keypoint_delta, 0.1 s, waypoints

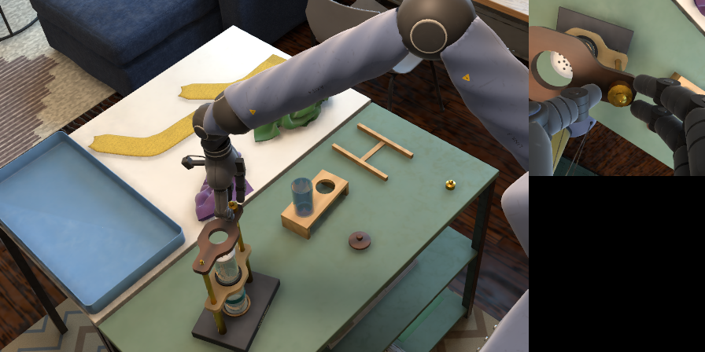R -219 1240 1058, 0 100 1, 18 -1 98, 32, tips 0 -28 177, 15 27 178, -15 27 178. Camera 1576, -8 73 67, 99 11 0

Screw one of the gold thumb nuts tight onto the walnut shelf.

R502500500519500496474500504i500500500m500501500
